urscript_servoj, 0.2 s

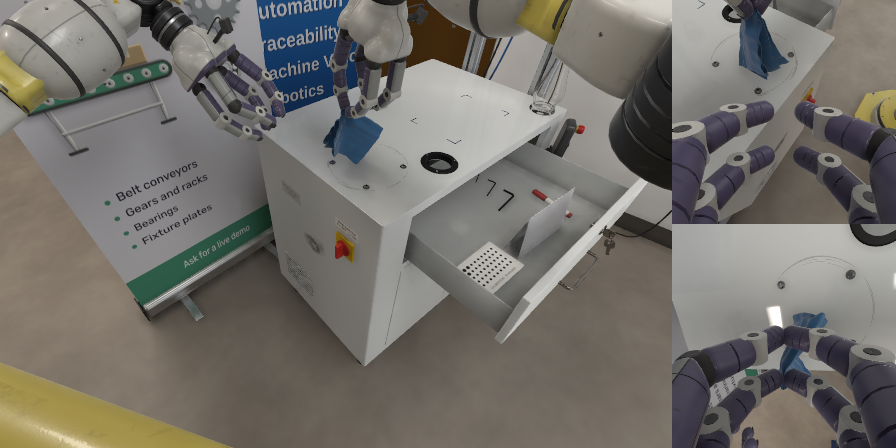R joints 105 -14 -94 34 -77 81 0, 899 190 1025, 21 19 -96, -63 -72 -28, 0, tips 29 -9 233, 29 10 233, -29 12 236, -29 -13 237. L joints 80 49 -64 67 -60 90 -159, 828 399 981, 0 -71 -70, -100 -1 0, 22, tips 30 24 234, 29 -24 235, -29 -24 235, -29 24 235. Torso joints 535. Camera 148 23 1402, 67 20 -71, 29 -96 0
servoj([1.8313, -0.2439, -1.6399, 0.5850, -1.3471, 1.4187, -0.0061]) # right
rq_move(255) # right
set_thumb([0.029, -0.009, 0.233]) # right
set_index([0.029, 0.010, 0.233]) # right
set_middle([-0.029, 0.012, 0.236]) # right
set_ring([-0.029, -0.013, 0.237]) # right
servoj([1.4010, 0.8607, -1.1105, 1.1762, -1.0533, 1.5698, -2.7743]) # left
rq_move(227) # left
set_thumb([0.030, 0.024, 0.234]) # left
set_index([0.029, -0.024, 0.235]) # left
set_middle([-0.029, -0.024, 0.235]) # left
set_ring([-0.029, 0.024, 0.235]) # left
set_torso([0.535])

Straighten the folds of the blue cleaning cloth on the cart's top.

servoj([1.8354, -0.2414, -1.6562, 0.5680, -1.3686, 1.3898, 0.0505]) # right
set_thumb([0.029, 0.006, 0.226]) # right
set_index([0.029, -0.013, 0.221]) # right
set_middle([-0.029, -0.019, 0.220]) # right
set_ring([-0.029, 0.019, 0.220]) # right
set_index([0.029, -0.024, 0.234]) # left
